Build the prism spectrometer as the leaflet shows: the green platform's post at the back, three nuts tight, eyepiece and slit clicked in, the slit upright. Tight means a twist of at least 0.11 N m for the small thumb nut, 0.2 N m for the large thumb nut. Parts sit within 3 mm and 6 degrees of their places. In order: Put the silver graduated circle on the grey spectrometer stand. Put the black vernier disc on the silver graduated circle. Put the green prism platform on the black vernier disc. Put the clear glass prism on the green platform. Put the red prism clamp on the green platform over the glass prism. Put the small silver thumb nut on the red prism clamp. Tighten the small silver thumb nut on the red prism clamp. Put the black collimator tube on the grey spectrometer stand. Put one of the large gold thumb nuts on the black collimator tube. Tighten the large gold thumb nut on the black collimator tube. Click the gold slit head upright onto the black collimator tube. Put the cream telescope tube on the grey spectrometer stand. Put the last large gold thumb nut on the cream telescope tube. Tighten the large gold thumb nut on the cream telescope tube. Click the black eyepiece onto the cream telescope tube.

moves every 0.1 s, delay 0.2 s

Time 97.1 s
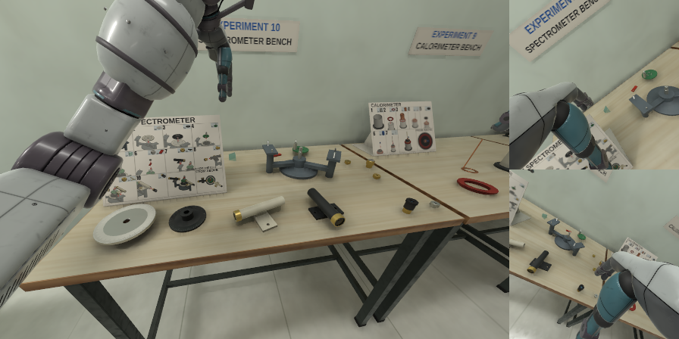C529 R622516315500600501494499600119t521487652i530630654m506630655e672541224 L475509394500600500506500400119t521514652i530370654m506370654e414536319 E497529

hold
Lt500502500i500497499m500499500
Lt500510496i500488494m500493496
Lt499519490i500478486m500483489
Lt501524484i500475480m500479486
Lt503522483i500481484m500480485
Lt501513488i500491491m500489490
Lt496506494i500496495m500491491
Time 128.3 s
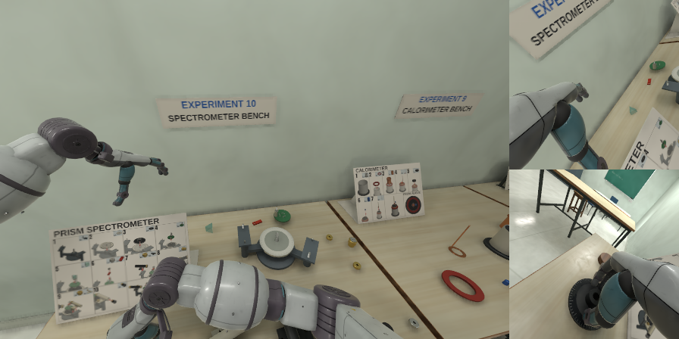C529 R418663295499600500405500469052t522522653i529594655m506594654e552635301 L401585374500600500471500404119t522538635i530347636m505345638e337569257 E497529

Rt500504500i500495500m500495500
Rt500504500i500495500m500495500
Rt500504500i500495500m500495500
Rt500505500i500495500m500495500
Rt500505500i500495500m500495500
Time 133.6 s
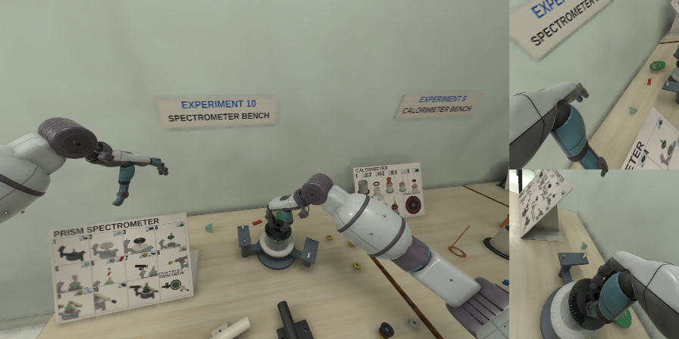C529 R523631376500600500420500560025t522535653i530580654m505580654e627609291 L400585374500600500471500404119t522538635i530347636m505345638e337569257 E497529

R499503496
R499503497
R499504499
R500505500
R500506500
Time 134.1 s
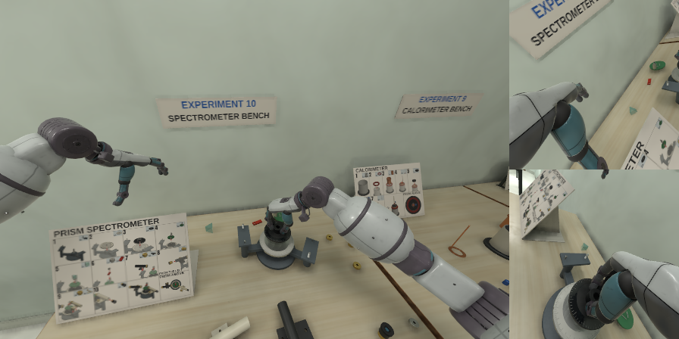C529 R522632374498600501420498560025t522535653i530580654m505580654e628610289 L400585374500600500471500404119t522538635i530347636m505345638e337569258 E497529

R500506500
R500505500
R500505499
R500505499
R500505500
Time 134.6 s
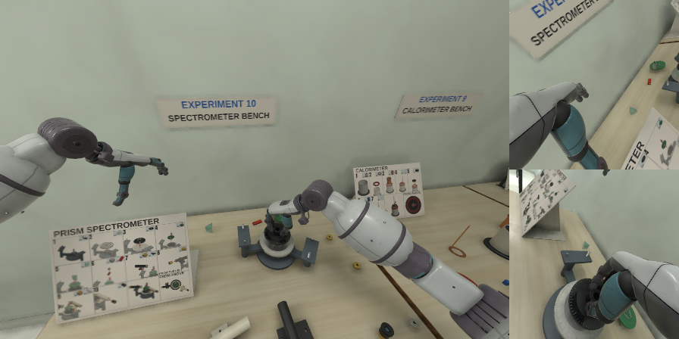C529 R522636374498600501420498560025t522535653i530580654m505580654e628611288 L400585374500600500471500404119t522538635i530347636m505345638e337569257 E497529

R500504500
R500505500
R500505500
R500505500
R500505500
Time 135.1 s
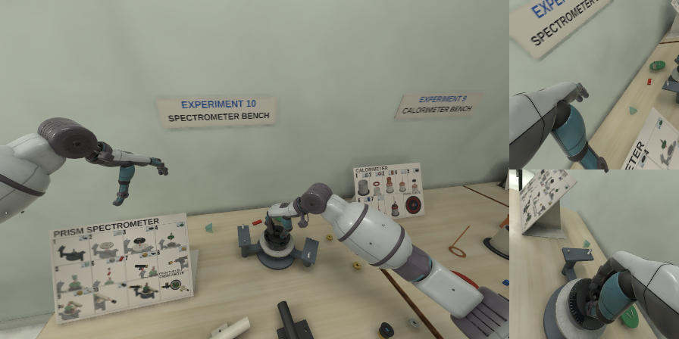C529 R522639374498600501420498560025t522535653i530580654m505580654e628612287 L400585374500600500471500404119t522538635i530347636m505345638e337569257 E497529

R500505500
R500505500
R500505500
R500505499
R500505500
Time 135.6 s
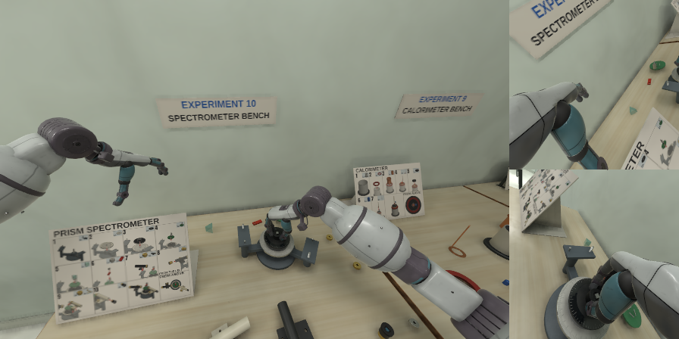C529 R522642374498600501420498560025t522535653i530580654m505580654e628613286 L401585374500600500471500404119t522538635i530347636m505345638e337569257 E497529

R500505500
R500505500
R500505500
R500505500
R500505499
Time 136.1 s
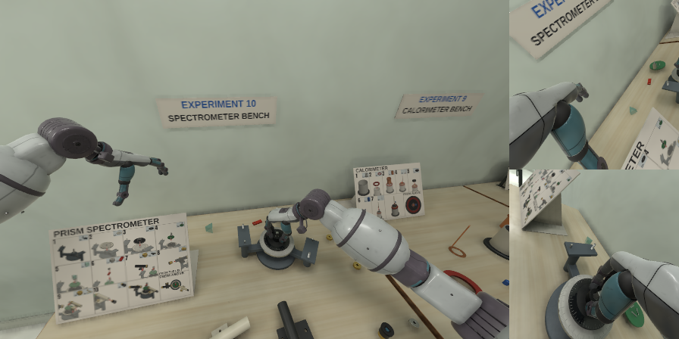C529 R522645374498600501420498560025t522535653i530580654m505580654e627614285 L401585374500600500471500404119t522538635i530347636m505345638e337569257 E497529

R500499500
R500499500
hold
hold
hold
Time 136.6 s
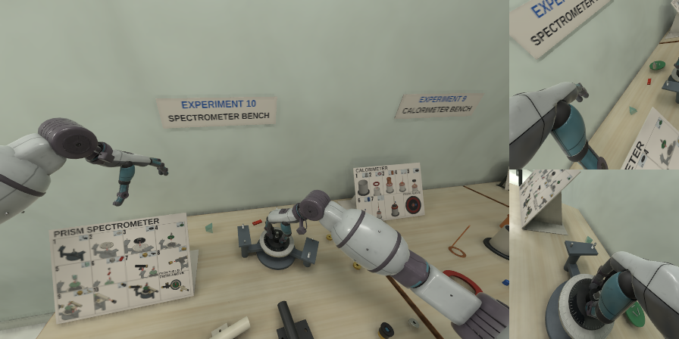C529 R522645374498600501420498560025t522535653i530580654m505580654e627614285 L401585374500600500471500404119t522538635i530347636m505345638e337569257 E497529

hold
R500500500t503529490i499480493m501488495
Rt501512497i499492498m501495498
R500500499t500499500i500501500m500501500
hold
Ri500501500m500501500
Rt500500499
Rt500498500i500502500m500502500
Rt500494500i500506500m500506500
Rt500491501i500511500m500510500
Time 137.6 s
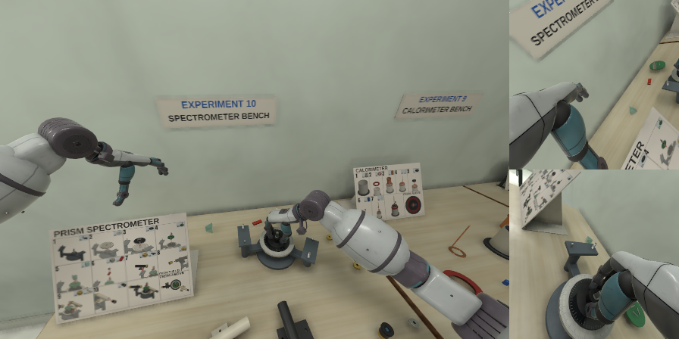C529 R522645374498600501420498560030t522532653i530582655m505583655e628614285 L400585374500600500471500404119t522538635i530347636m505345638e337569258 E497529

Rt500490500i500511500m501511500
Rt500492500i500509500m501509500
Rm500504500
hold
hold
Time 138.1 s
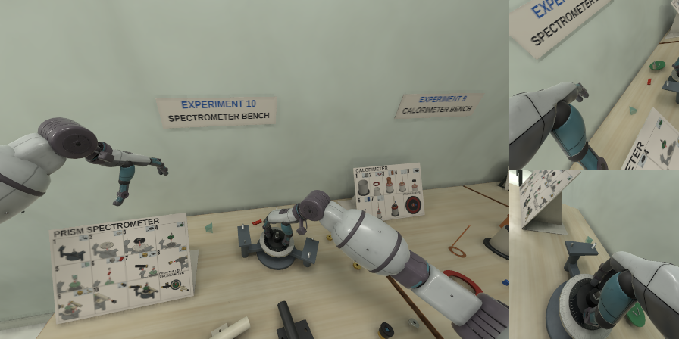C529 R522645374498600501420498560056t522520653i530596655m505596655e628614285 L401585374500600500471500404119t522538635i530347636m505345638e337569258 E497529

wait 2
R500496500
R500491500
R500483502
R501476505
R505473515
R508475526t500499500m500501500
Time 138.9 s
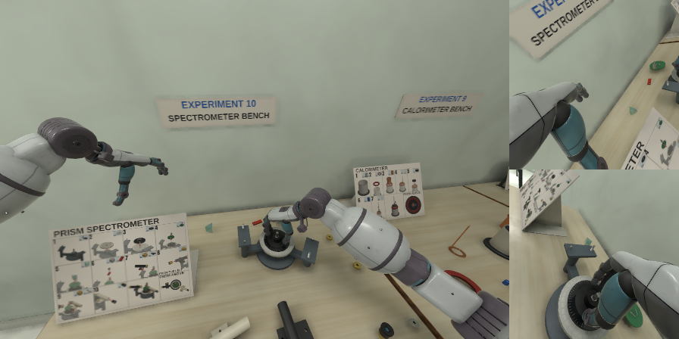C529 R522640375498600501420497560056t522520653i530596655m505596655e628612287 L400585374500600500471500404119t522538635i530347636m505345638e337569258 E497529

R511483539t500495500i500504500m500505500
R512492548499501499500t500492500i500508500m500508500
R513499551t500490500i500511500m501510500
R514501552500501499500t500489500i499511500m501511500
R515505552t500489500i499511500m500511500
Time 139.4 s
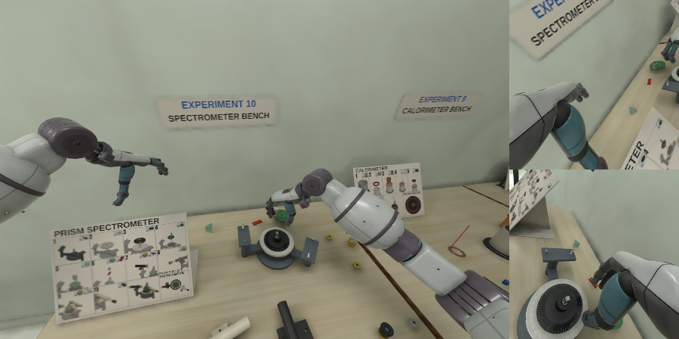C529 R527631393498600500420499560068t522514653i530602655m505602655e621607299 L401585374500600500471500404119t522538635i530347636m505345638e337569258 E497529

R514508550501501499500t500488500i500511500m500511500
R512515541501502499500t500488500i500511500m500511500
R508520531t500489500i500510500m500511500
R505520518t500493500
R502514507i500503500
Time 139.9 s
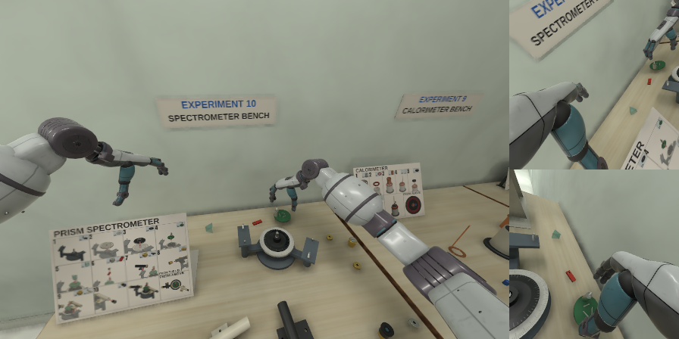C529 R534635418499600499421500562104t522496653i530621655m506620655e610604309 L401585374500600500471500404119t522538635i530347636m505345638e337569258 E497529

R501508501
hold
hold
hold
R500506501
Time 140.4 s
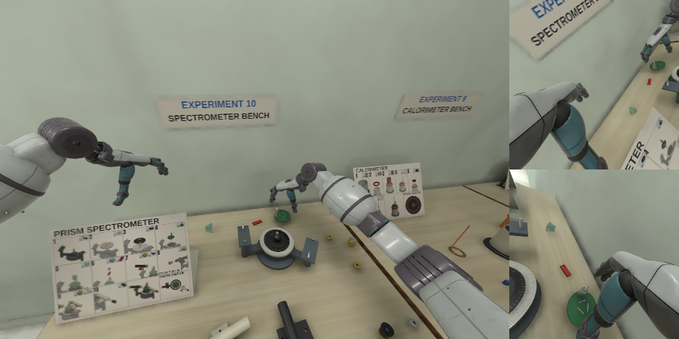C529 R535641422499600500421500562114t521491653i530625655m506625655e609605309 L400585374500600500471500404119t522538635i530347636m505345638e337569258 E497529

R500512502
R500519503500500499500
R501523504500501499500
R500526503
R500526502
